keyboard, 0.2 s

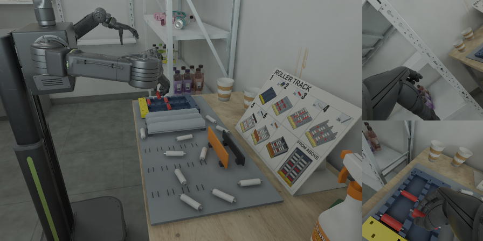R -108 438 1138, -39 89 24, 91 34 22, 13, tips 12 25 105, 21 49 105, 6 51 105, -8 35 48, -18 35 43. L -301 260 1518, 30 95 9, -91 31 -27, 81, tips 13 10 103, 18 -89 104, 3 -90 105, -11 -90 102, -24 -88 86. Base. Camera 541, 0 46 89, 100 0 0

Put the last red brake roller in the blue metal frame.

R> a14 f20 s9 j1 x12 ring 0 1 -1 little 0 1 -1
